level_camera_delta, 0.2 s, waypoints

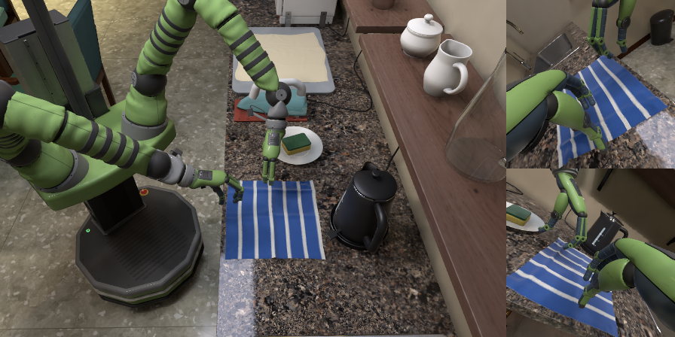R -71 898 654, 35 94 -1, 94 -35 1, 30, tips 15 18 147, 23 64 144, 6 64 144. L 58 909 777, 0 100 0, 7 0 100, 67, tips 15 2 144, 23 -80 144, 6 -80 144. Camera 991, 1 76 65, 100 -1 0

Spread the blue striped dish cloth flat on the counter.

R505504469498478506499t500501500i500499500m500500500 L472500504500479500492t500495501i500505500m500505500
